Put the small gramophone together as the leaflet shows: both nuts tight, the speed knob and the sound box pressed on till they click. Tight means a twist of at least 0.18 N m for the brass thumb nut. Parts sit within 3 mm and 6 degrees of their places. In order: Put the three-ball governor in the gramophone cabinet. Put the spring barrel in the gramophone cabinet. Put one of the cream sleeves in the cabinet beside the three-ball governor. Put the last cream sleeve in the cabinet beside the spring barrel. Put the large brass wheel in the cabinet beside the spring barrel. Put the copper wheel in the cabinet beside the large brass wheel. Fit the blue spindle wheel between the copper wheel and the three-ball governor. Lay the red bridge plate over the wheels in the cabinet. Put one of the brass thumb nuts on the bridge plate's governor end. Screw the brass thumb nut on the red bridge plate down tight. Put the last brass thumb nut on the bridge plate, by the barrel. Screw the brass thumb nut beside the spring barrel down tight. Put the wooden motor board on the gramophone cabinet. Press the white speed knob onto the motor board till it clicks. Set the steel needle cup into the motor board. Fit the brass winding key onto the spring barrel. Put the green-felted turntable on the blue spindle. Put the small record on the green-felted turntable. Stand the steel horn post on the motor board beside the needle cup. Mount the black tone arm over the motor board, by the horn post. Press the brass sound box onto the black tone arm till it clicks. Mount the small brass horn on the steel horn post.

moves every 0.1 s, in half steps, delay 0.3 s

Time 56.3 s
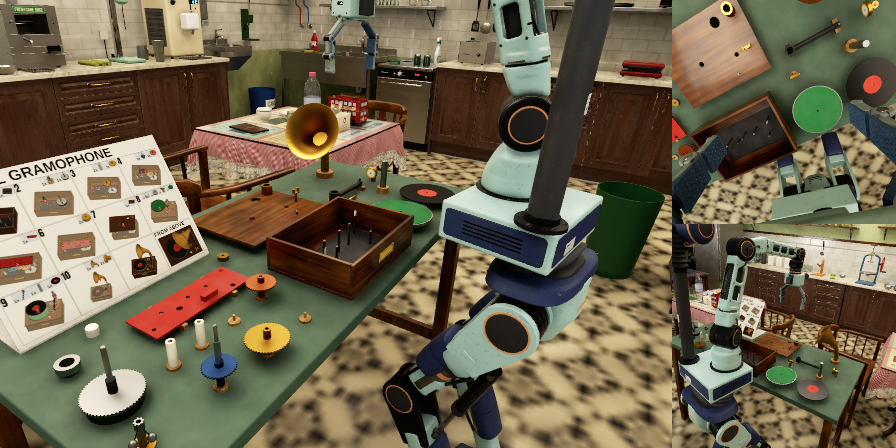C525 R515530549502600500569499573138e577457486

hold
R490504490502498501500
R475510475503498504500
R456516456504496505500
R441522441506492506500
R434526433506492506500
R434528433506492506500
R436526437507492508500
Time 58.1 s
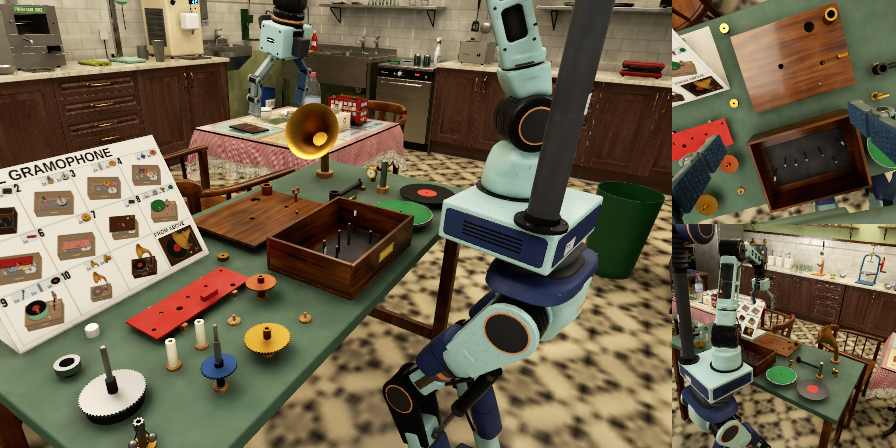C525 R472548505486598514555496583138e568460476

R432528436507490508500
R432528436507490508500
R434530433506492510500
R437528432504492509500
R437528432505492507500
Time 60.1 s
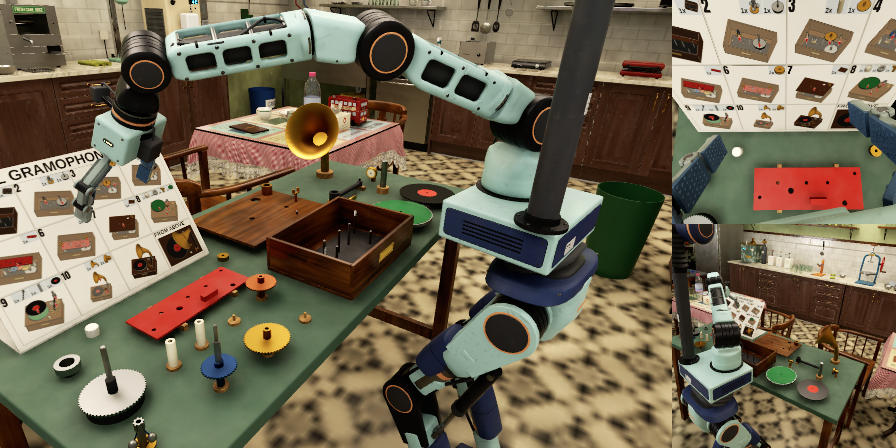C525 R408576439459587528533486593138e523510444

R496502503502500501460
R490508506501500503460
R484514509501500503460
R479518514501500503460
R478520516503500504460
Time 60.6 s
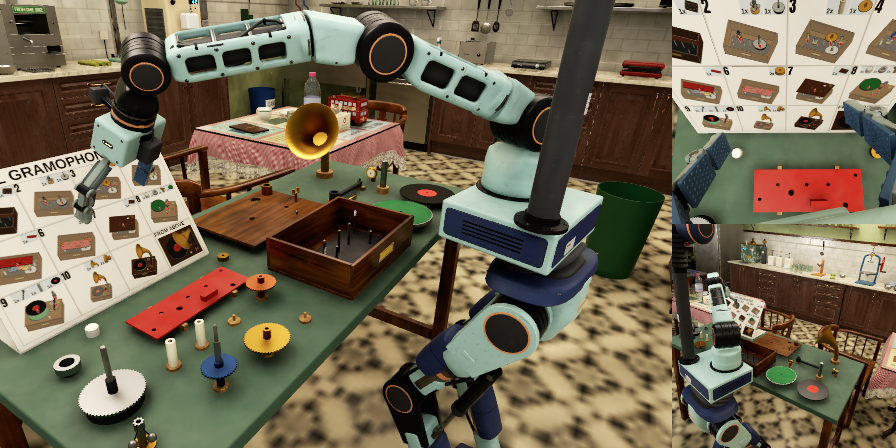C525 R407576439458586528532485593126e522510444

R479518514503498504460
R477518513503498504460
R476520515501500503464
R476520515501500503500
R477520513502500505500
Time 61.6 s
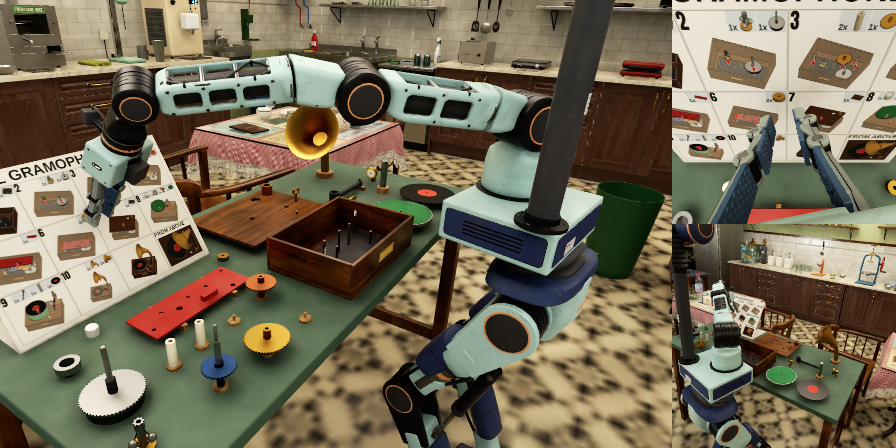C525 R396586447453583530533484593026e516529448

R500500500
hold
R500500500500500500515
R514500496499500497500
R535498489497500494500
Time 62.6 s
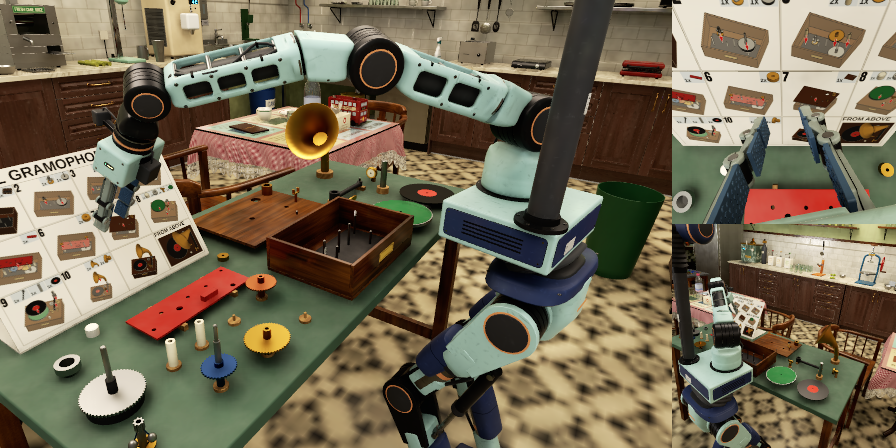C525 R405586444457586528532486594041e520516446

R595496471488502480500
R594494473491500479500
R597496470491500479500
R598496469490502481500
R598494469488502480500
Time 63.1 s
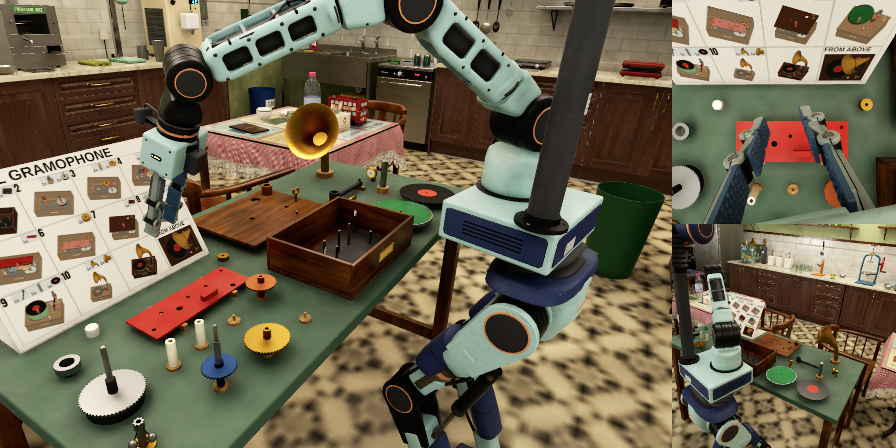C525 R431584437471594518530491595041e532493446

R595494471489500478500
R594498473491500479500
R593498475490500481500
R592494472490500481500e532472508
R576492477491500484500
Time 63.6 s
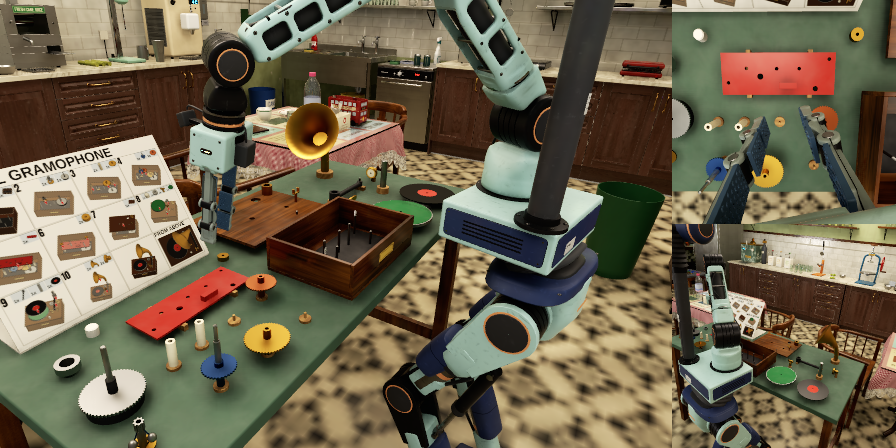C525 R458583428488599509529495596041e543479449

R552496483493500487500
R527498492
R508500498
hold
hold
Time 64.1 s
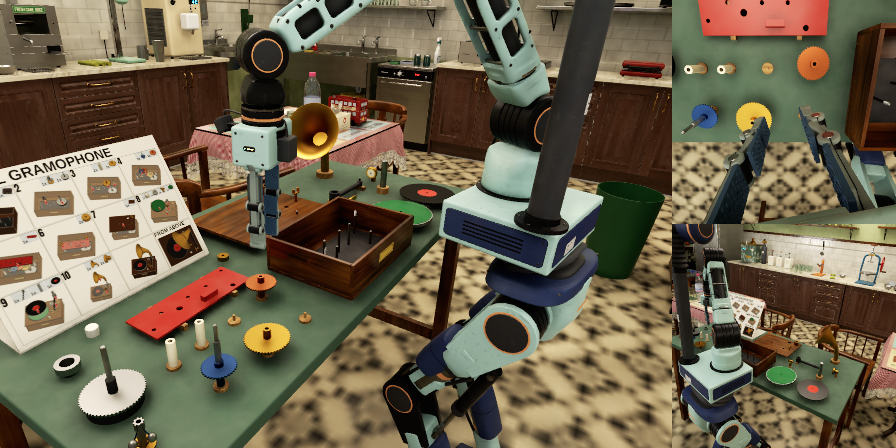C525 R478581423500600501529499596041e551472452

R500500500
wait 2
R499500502
R500500504 B500501501
R503500506 B500503501
R503500506501502498500 B500504501
R504500509 B499504501
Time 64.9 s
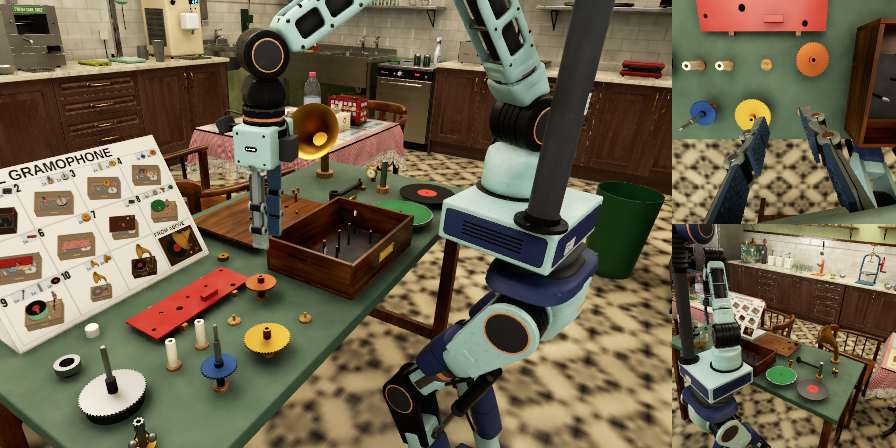C525 R478581422501600501529499596041e551472452

R505500512 B499504502
R507500513 B499505502
R506500514 B500507503
R507500517500502500500 B500508503
R508500520 B499508503
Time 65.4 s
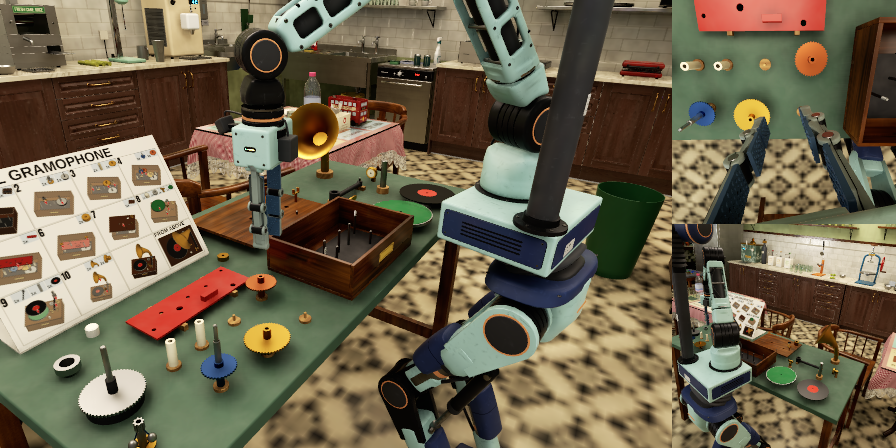C525 R478581423502600501529498596041e551471451

R508500520 B499508503
R511500522500502500500 B499509504
R510500524 B499510504
R511500526 B499511504
R511500526500502500500 B499512505
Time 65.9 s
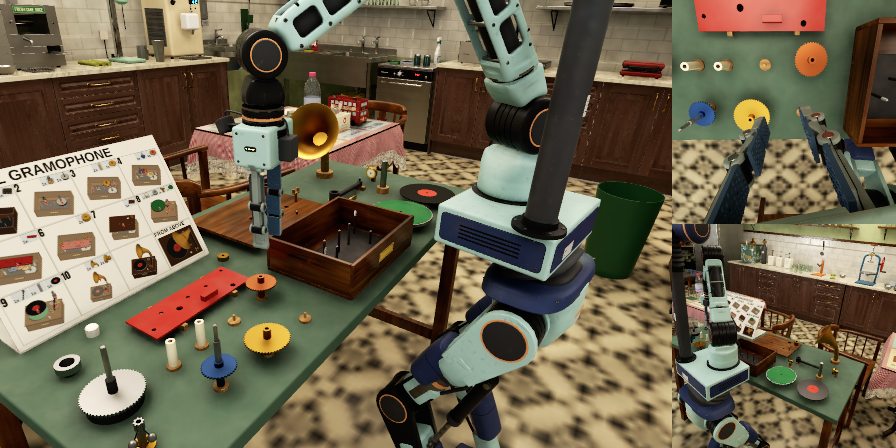C525 R478581423502600501529498596041e550469449

R513500527 B498512505
R512500529500502500500 B498513505
R513500532 B499513505
R513500532500502500500 B499514506
R516500534501502498500 B498515506
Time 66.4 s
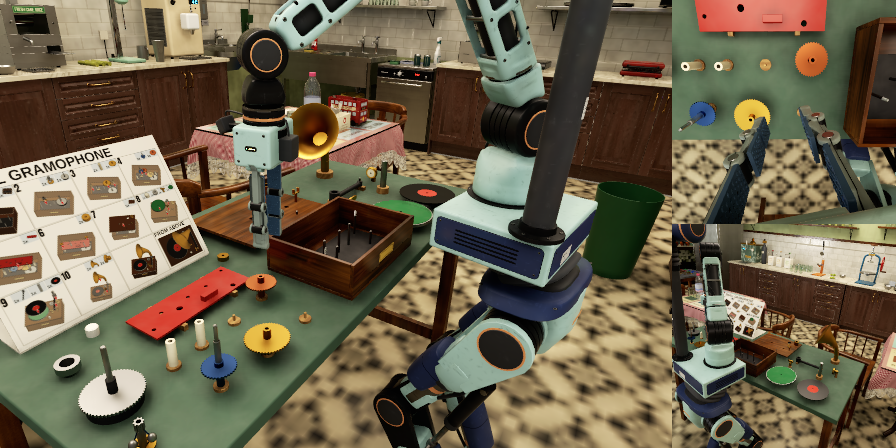C525 R478581423502600501529499596041e550466447

R516500534501502498500 B498515506
R515500535500504500500 B499515506
R516500538 B499515506
R517498536500502500500 B498516506
R516500538 B498517507
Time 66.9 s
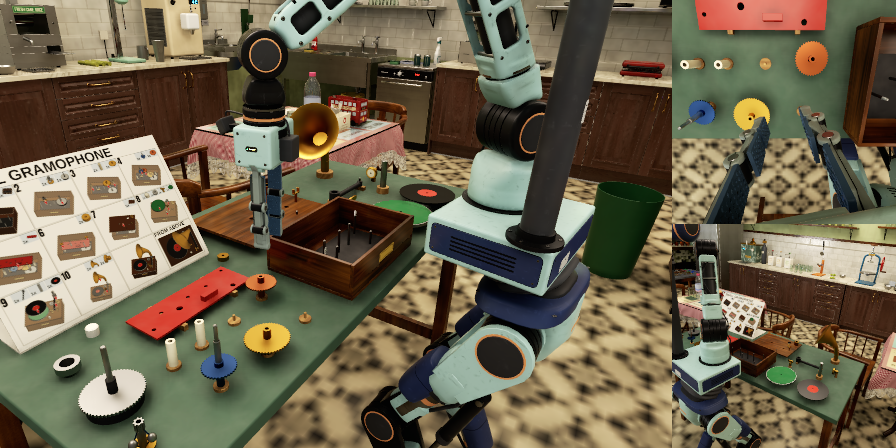C525 R479581423502600501528498596041e549464443

R515500535501502498500 B498516507
R516500538501504498500 B498516506
R518500539 B498517506
R518500539500502500500 B498517507
R515500540500504500500 B498517507
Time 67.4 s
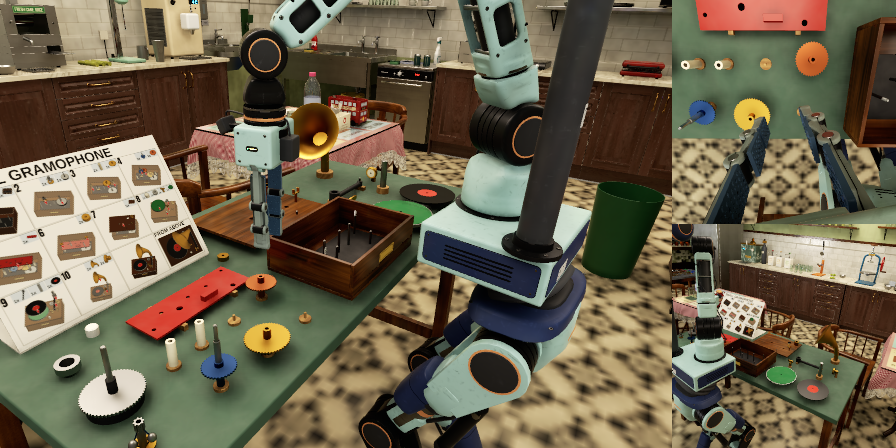C525 R479581423502600501528499596041e549461439

R517500541 B498517507
R518500539500502500500 B499517507
R517500536501502498500 B499517507
R518500539501504498500 B498517507
R516500538 B498517506
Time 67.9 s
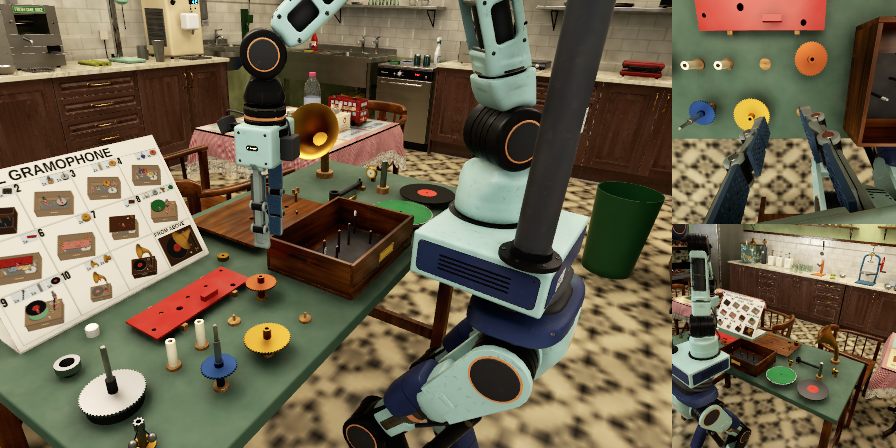C525 R479581423502600500529499596041e548459434

R516500538502502501500 B498516506
R515500540502502501500 B498516506
R517500536500502500500 B498516507
R515500535500504500500 B499516507
R515500535 B499515506
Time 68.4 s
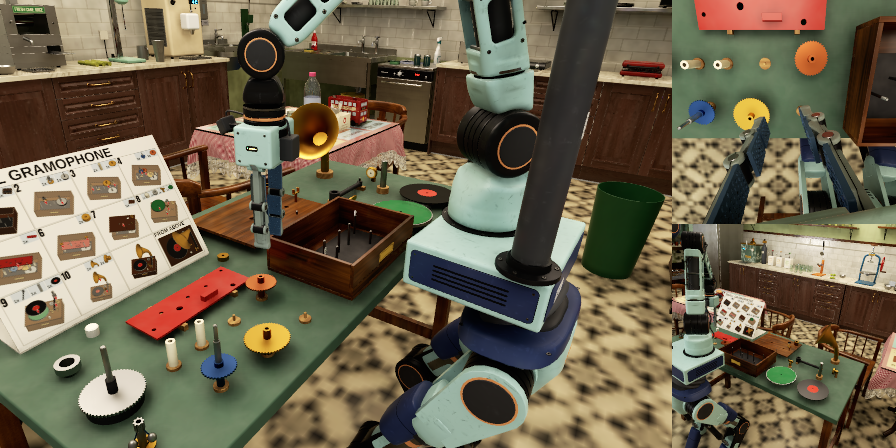C525 R479581423502600501529499596041e548457429

R515500535501502498500 B498514505
R514500533 B498514505
R515500531500502500500 B499514506
R514500530 B499514506
R512500529500502500500 B498513505
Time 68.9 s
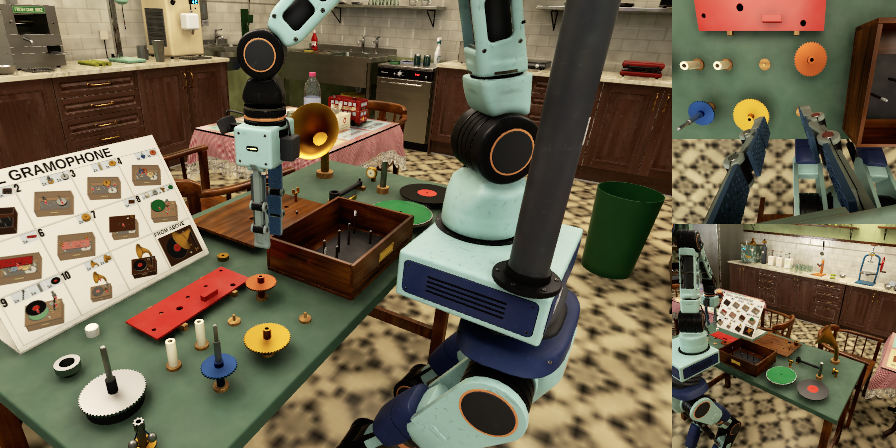C525 R479581423502600501529499596041e547456423

R512500529 B498512505
R511500526500502500500 B499511505
R509500525 B499511504
R510500524503502499500 B499511504
R511500522 B499510504
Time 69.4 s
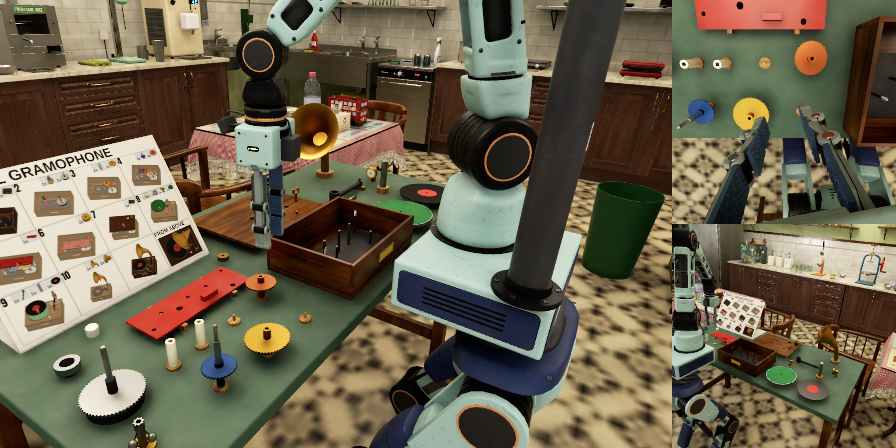C525 R479581423502600500528499596041e546455418

R509500521500502500500 B499509503
R508500520 B499508503
R507500517500502500500 B499507503
R506500514 B500506503
R505500512 B500505502
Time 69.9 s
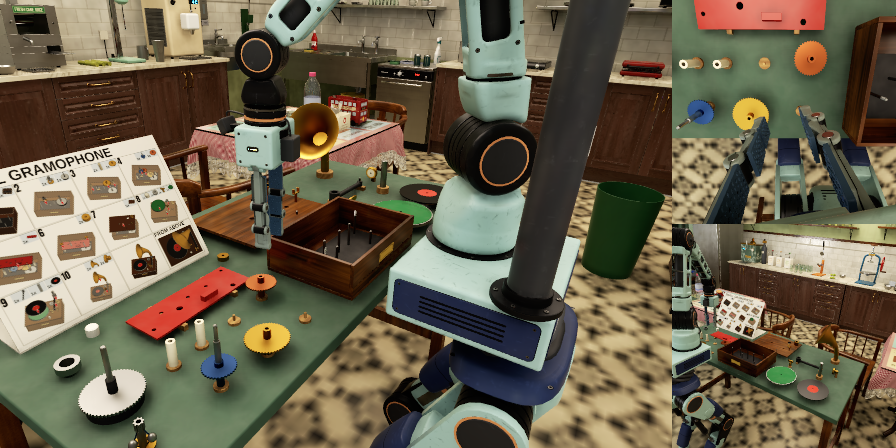C525 R479581423502600501528499596041e545455414

R505500512 B499505502
R504500509 B499504502
R503500506 B500503501
R502500505 B500502501
R503500504 B500502501
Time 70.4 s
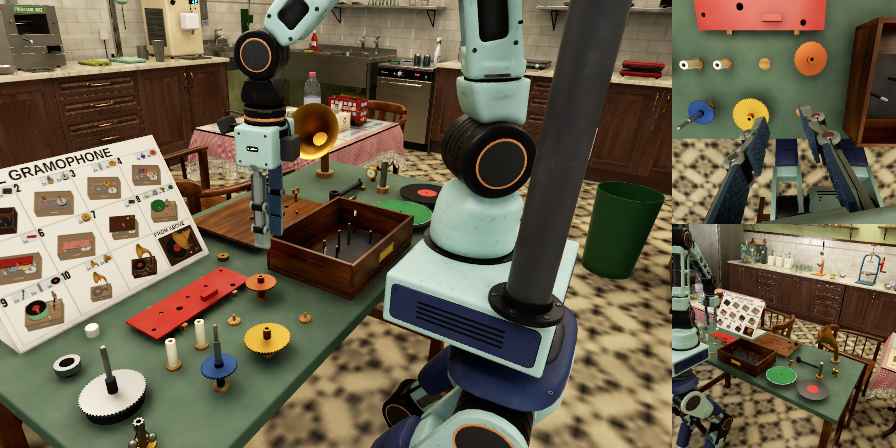C525 R479581423502600501528499596041e545455412

R502500501
hold
hold
hold
hold
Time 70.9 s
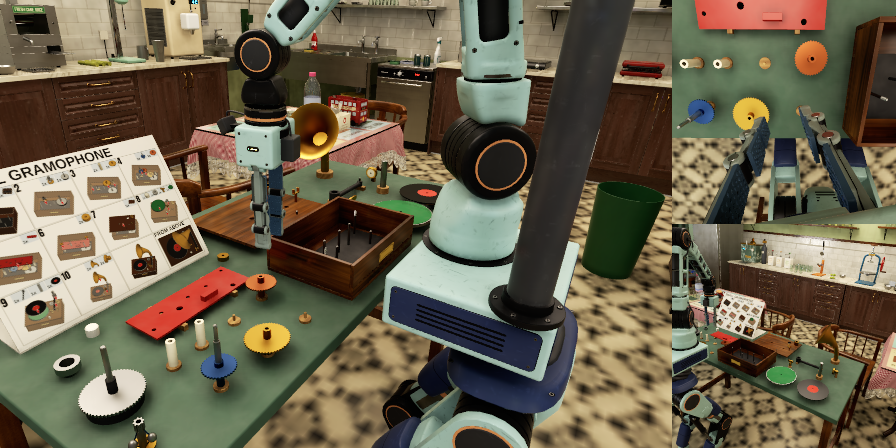C525 R479581423502600501528499596041e545455411

hold
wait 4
R489504478500502500494
R477506454500504500500
R464510431500506500500
R457512416500508500500
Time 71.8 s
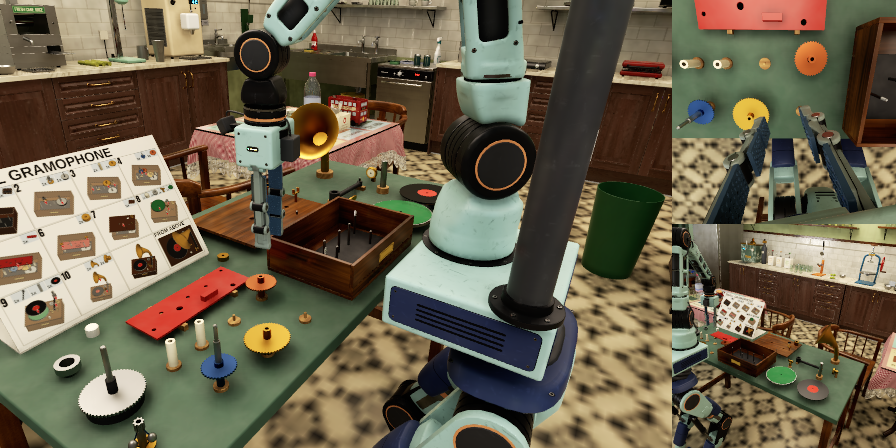C525 R479581422502600501528499596041e545455411

R457512411500510500500
R458512409499510502500
R459512410497508501500
R460512413497508501500
R458514414499510502500
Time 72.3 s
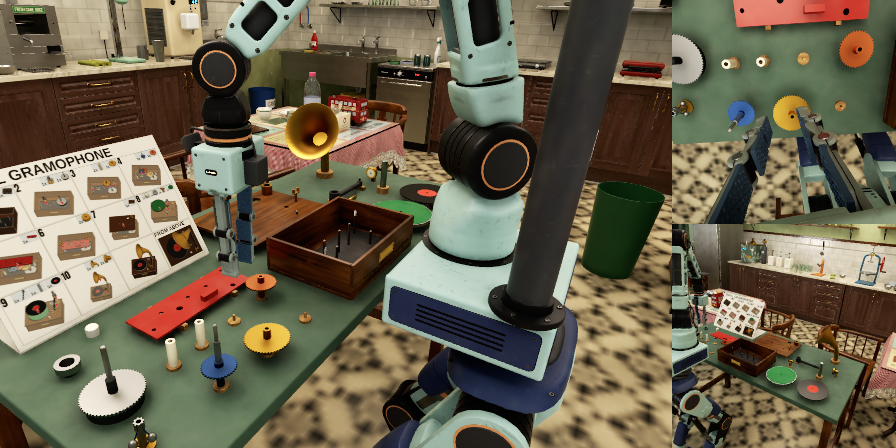C525 R468584401502600502535498594035e535457406

R458516414499510502500
R457522416497508501500
R459530419497510501500
R460544422499512502500
R465552425499512502500
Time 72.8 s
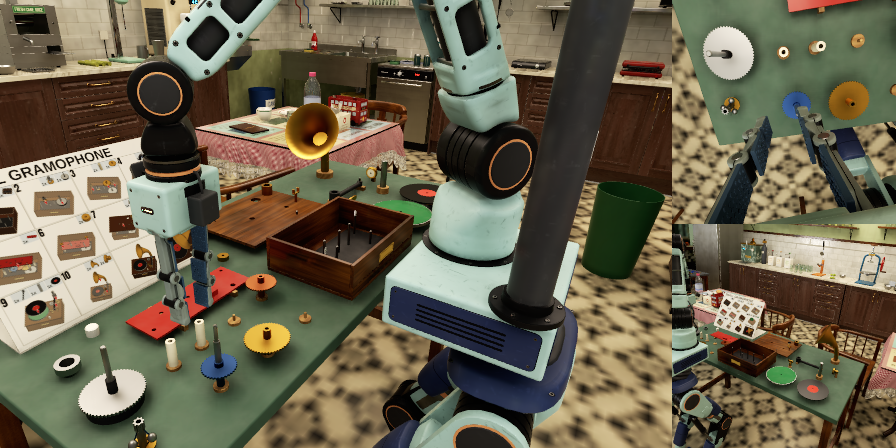C525 R457588377502600501543498590035e523463396

R475544446499510502500
R485528469499506502500
R493514487
hold
R502500501
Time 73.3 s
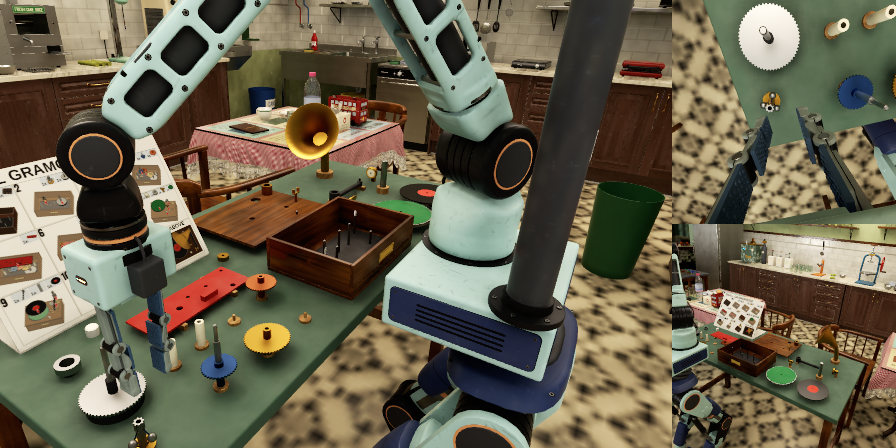C525 R448600359503600501552498585035e510473384

hold
R500500500
R497508496
R494518494499502502500e493510487
R493528492
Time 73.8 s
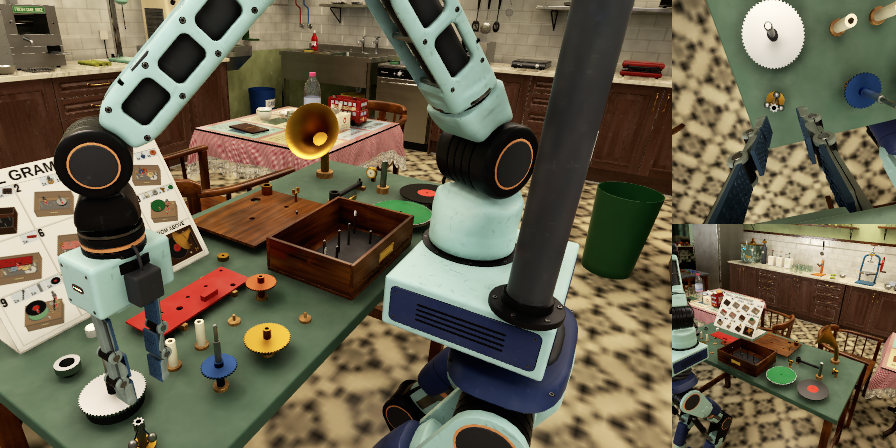C525 R447601358502600500552499585035e509475383

R491532491
R492534489498500499500
R494534490
R496534495
R499532497
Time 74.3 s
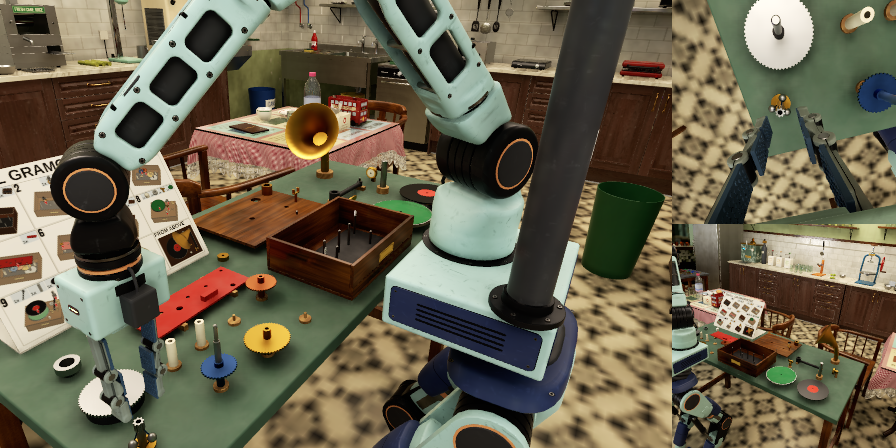C525 R445607356502600500553499585035e507478380

R500526500
R502516501
R502508501
hold
hold
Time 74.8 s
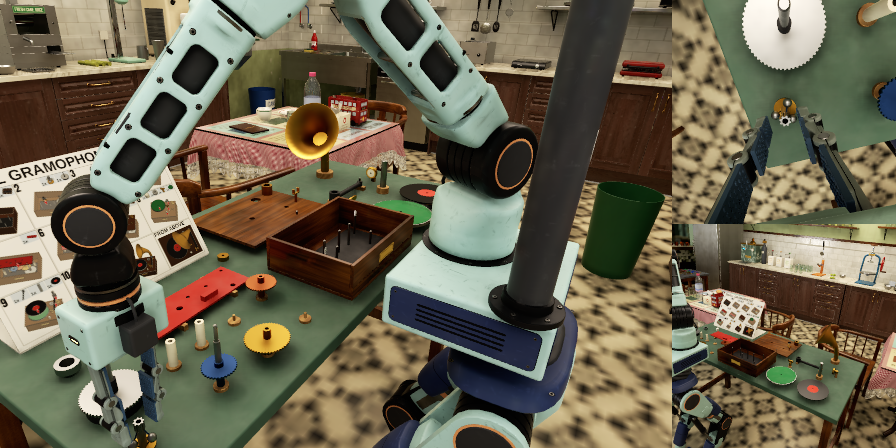C525 R445616355502600499553499585035e502483378

R500500500500500500466
hold
hold
hold
hold
hold
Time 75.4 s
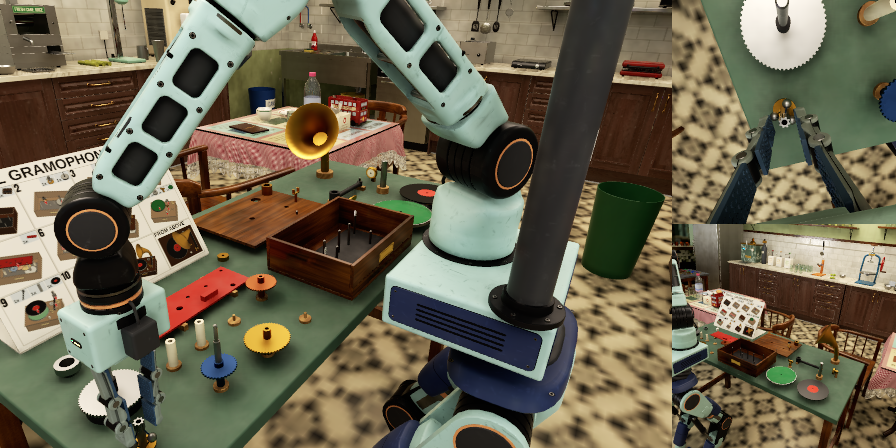C525 R445616355502600499553500585022e502484378

hold
hold
R500476500
R499450502
R501428507
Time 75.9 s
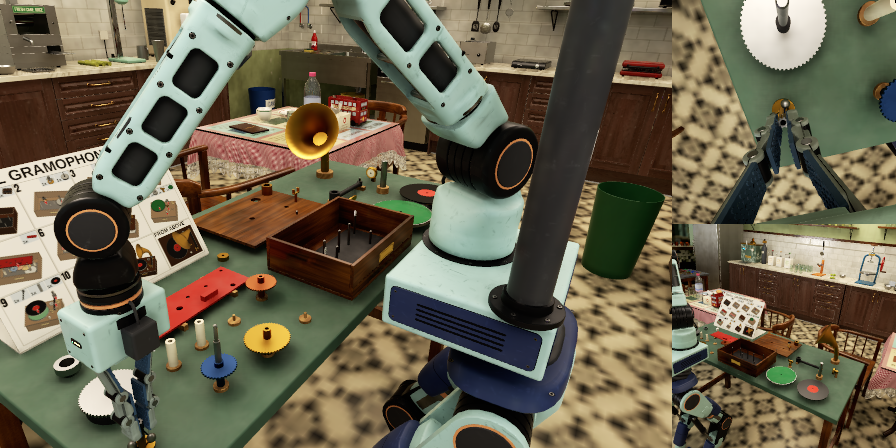C525 R445616355502600499553500585010e501484378

R502416513502500501500
R506410523
R510416532501500498500
R510422544
R513432552
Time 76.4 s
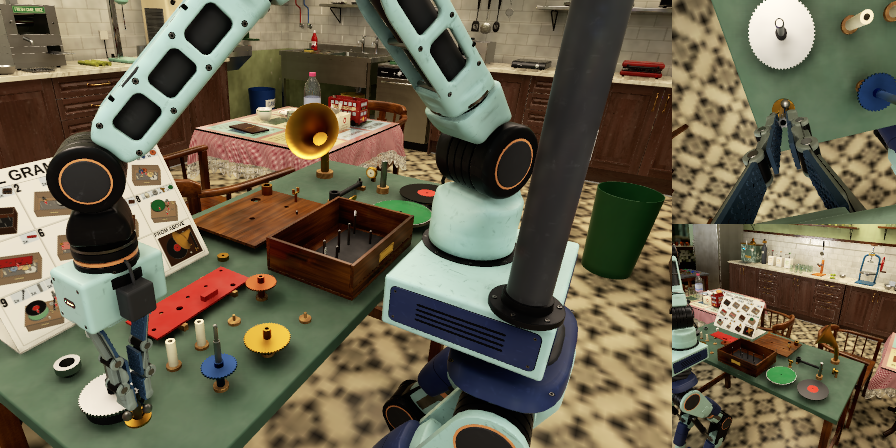C525 R445602356501600499553500585010e508476381

R520452560
R528472571
R532486580
R536494585
R536498585
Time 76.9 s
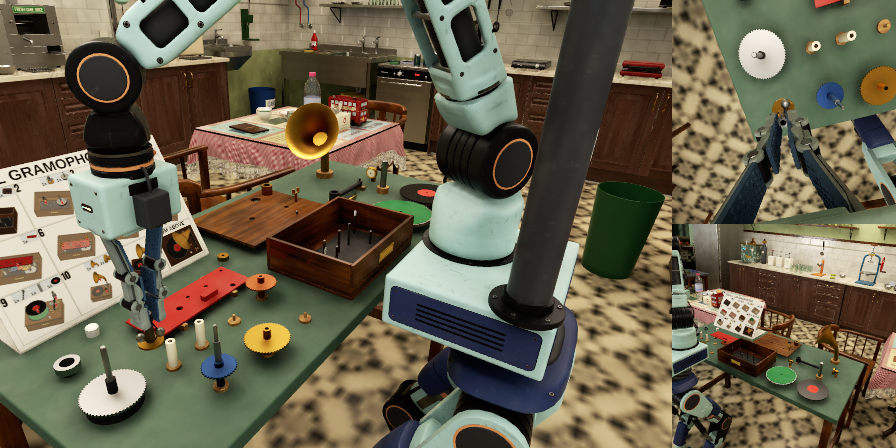C525 R449582369501600500553500585010e520465392

R535496587
R536498590
R537500588
R541500585
R542500586
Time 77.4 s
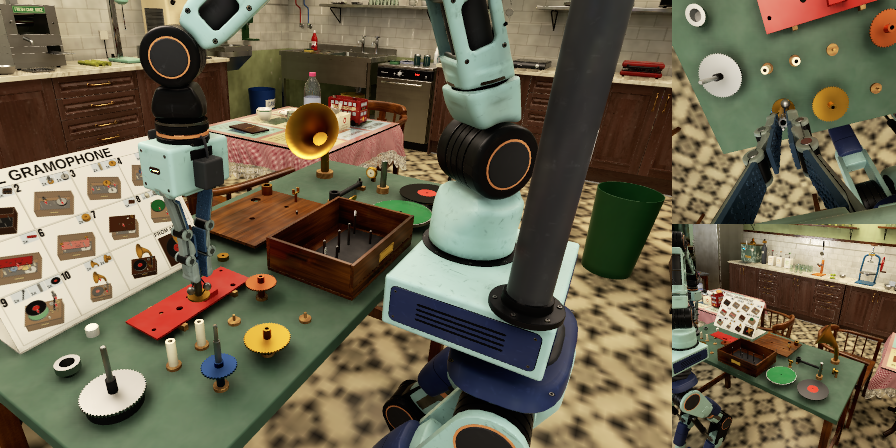C525 R459580393501600499553500585010e530459402

R542502583
R543506584
R544508583
R544508583
R544508583
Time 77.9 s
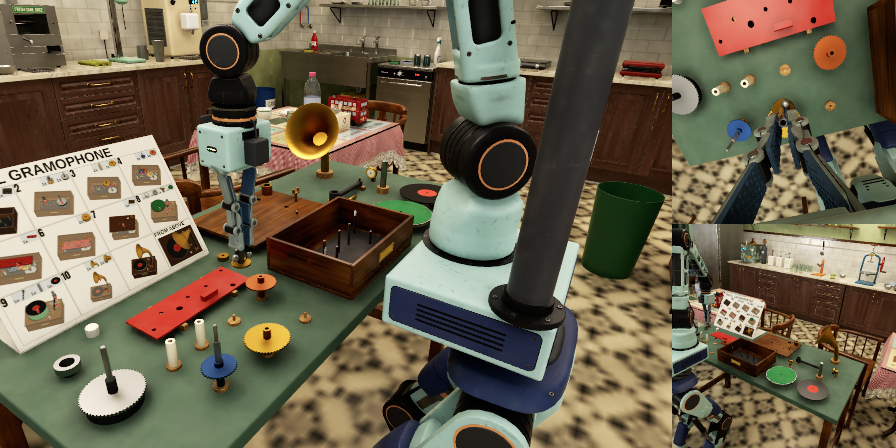C525 R470580417501600499553500585010e539456409

R546508584
R543508582
R543508582
R542508586
R541506588
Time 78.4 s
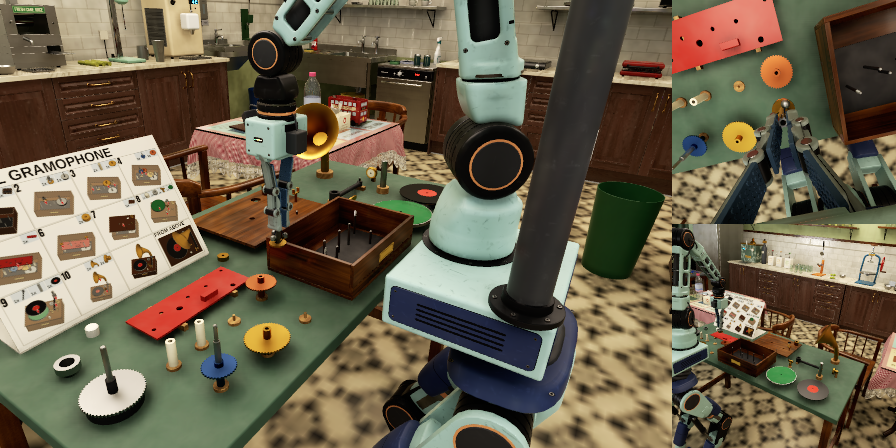C525 R482582440501600499553500585010e543455414

R542506586
R544508583
R546508584e480508521
R544506578
R537504558
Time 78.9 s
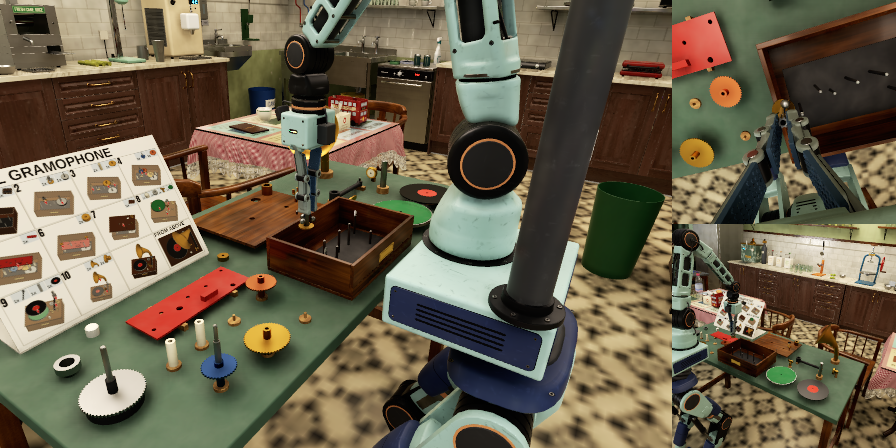C525 R494584463501600499553500585010e542456419

R523502537
R509500516
R502500505
hold
hold
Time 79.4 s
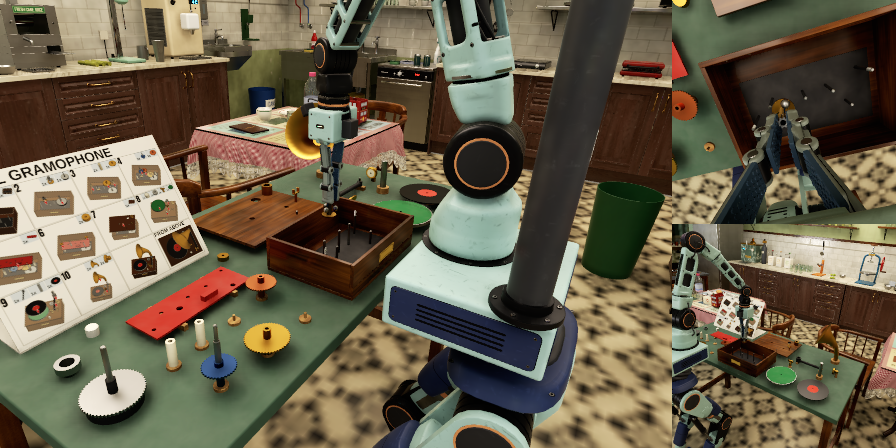C525 R505586481501600499553500585010e538458425

R496506491
R492514480
R490520472
R490524468
R491530475
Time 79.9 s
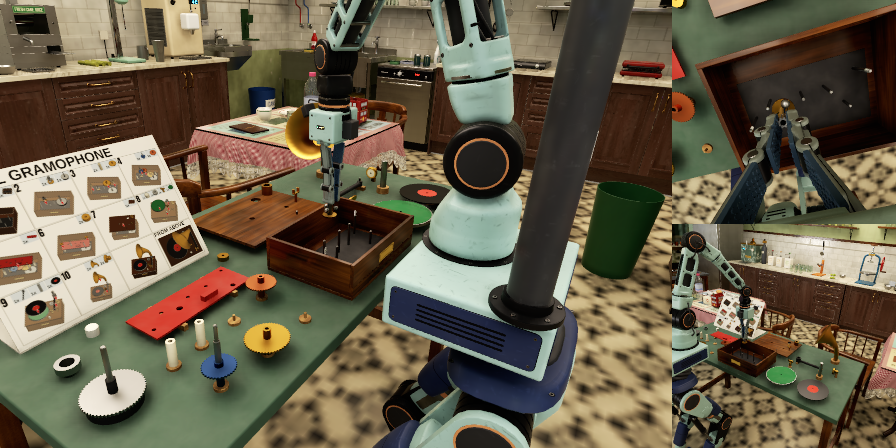C525 R505587481502600500553499585010e537458425

R493534483
R498528492
R500518496
R501508498
hold
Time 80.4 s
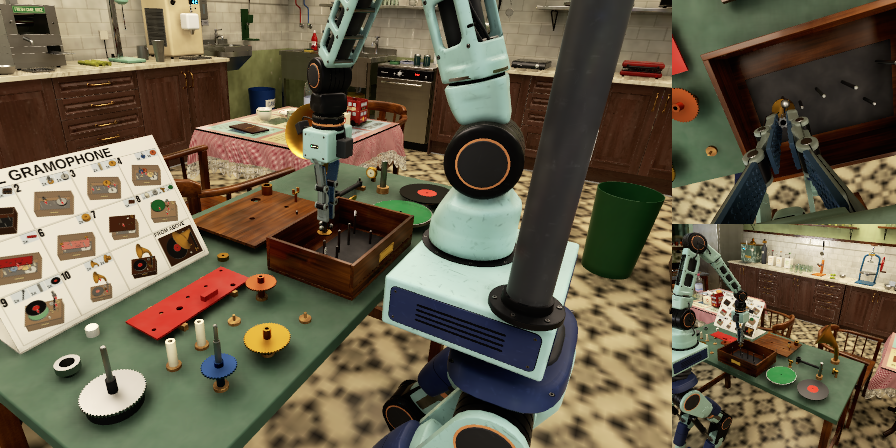C525 R502595474502600500553499585010e533459425

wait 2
R500502500
hold
R500502500
R498502499
R498504499
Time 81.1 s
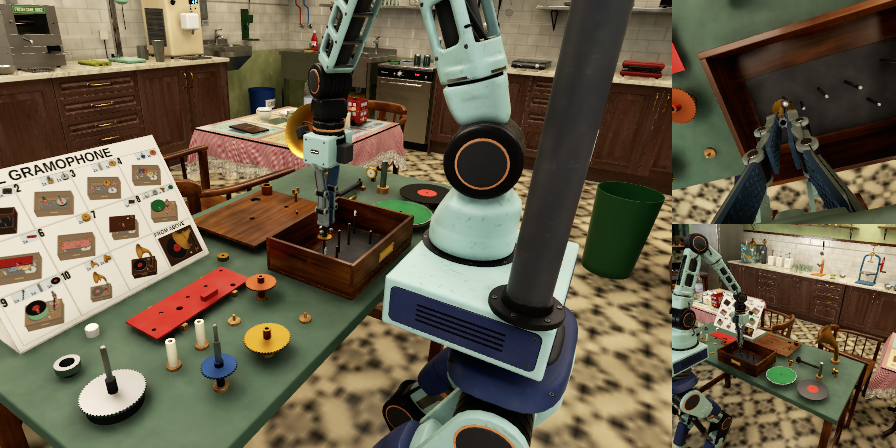C525 R502597474502600500553499585010e532460426

R500504500
R500504500
R499504502
R500504500
R500502500
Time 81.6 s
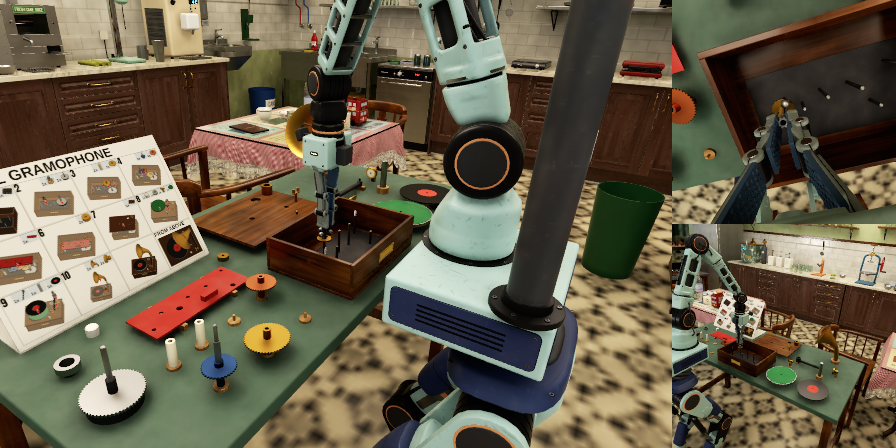C525 R502598474502600500553499585010e531460427

R500504500
R500506500
R500508500
R500508500
R498508499
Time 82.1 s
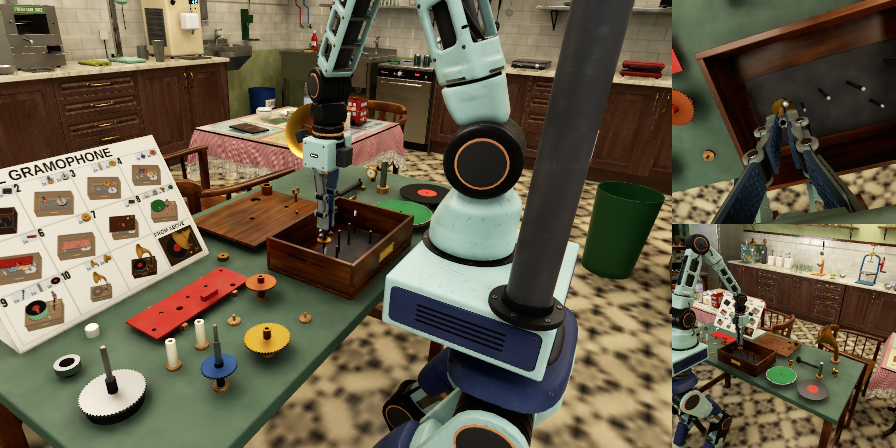C525 R502599474502600500553499585010e530461427

R498510499
R498510499
R498510499
R499510497
R501510498
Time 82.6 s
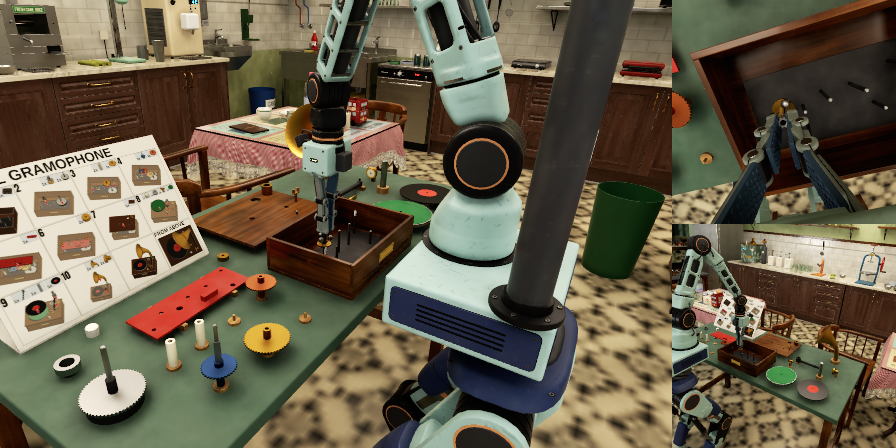C525 R502601474502600500553499585010e528462429

R501510498
R500510500
R500510500
R500510500
R500510500
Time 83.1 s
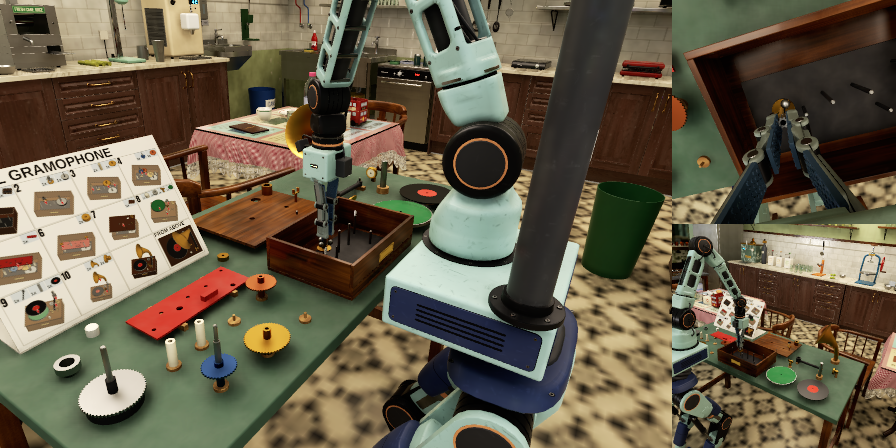C525 R502604474502600500553499585010e526463430

R500510500
R500510500
R501510498
R501510498
R500510500
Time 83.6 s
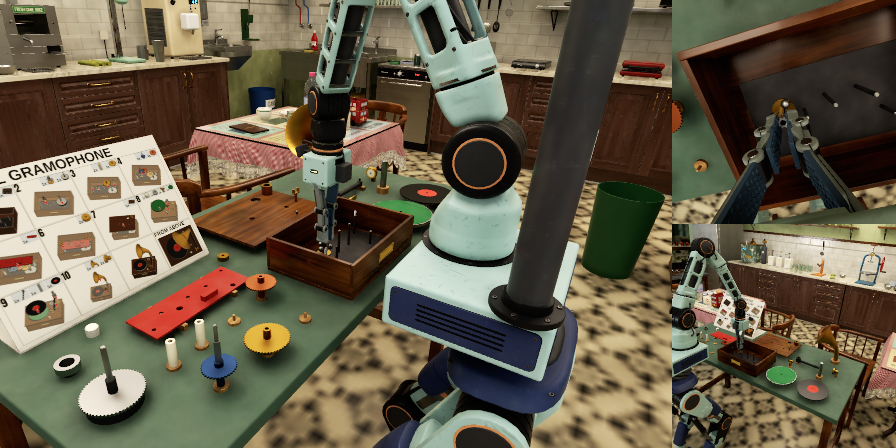C525 R502607474502600500553499585010e524464432

R500510500
R500510500
R500508500
R500504500
R500502500
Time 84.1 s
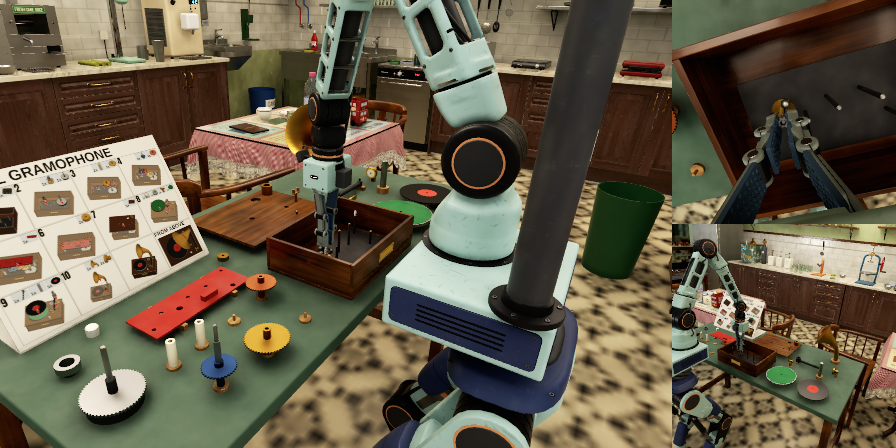C525 R502610474502600500553499585010e523465434

R500504500
hold
R500502500
R500504500
hold
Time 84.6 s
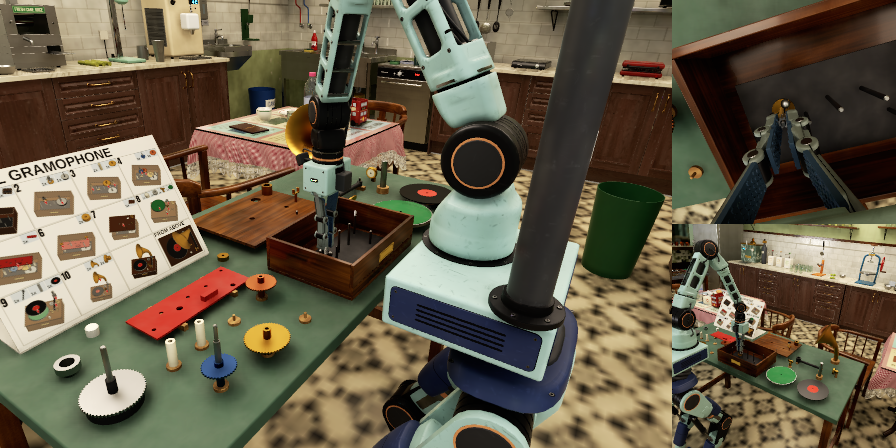C525 R502611474502600500553499585010e522466435

R500502500
R500502500
hold
R500502500
R500502500
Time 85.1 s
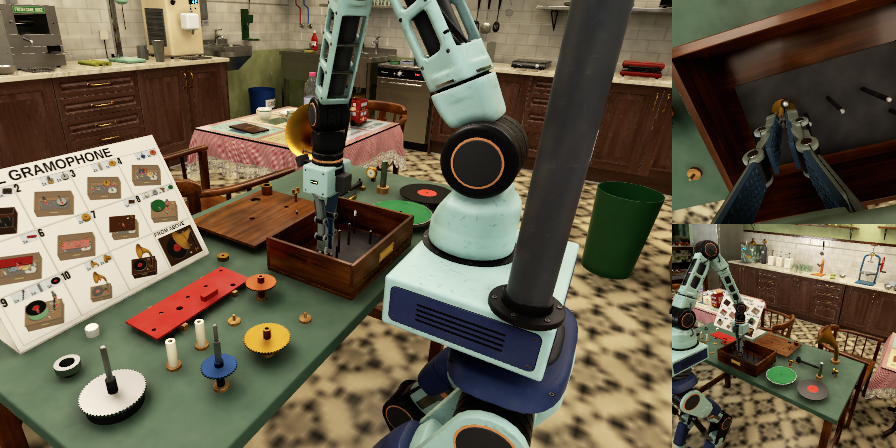C525 R502612474502600500553499585010e521466436

R500502500
hold
hold
R500500500500500500516
hold
hold
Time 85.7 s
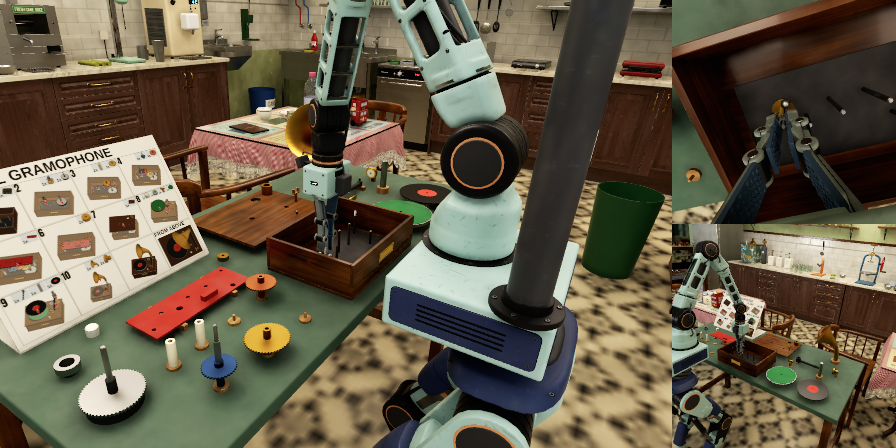C525 R502613474502600500553499585010e521467436

hold
hold
hold
R500478500500500500504
R500454500
R500428500
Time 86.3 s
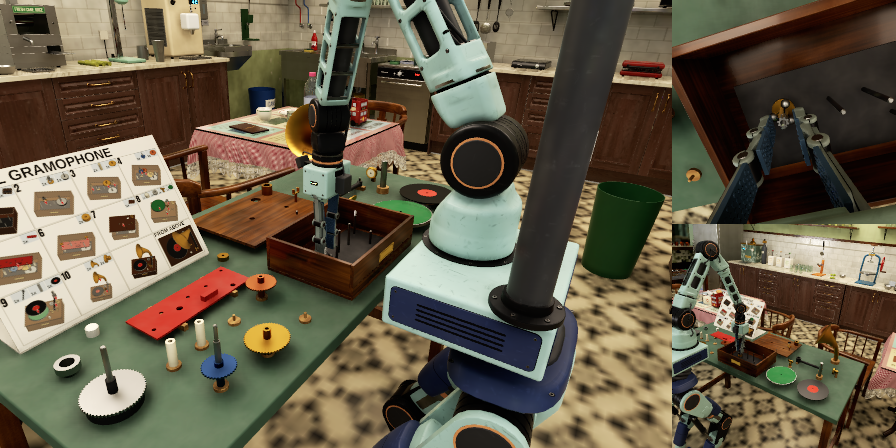C525 R502613474502600500553499585026e521467436

R496414498
R490418488
R481434476
R465460454
R451480435
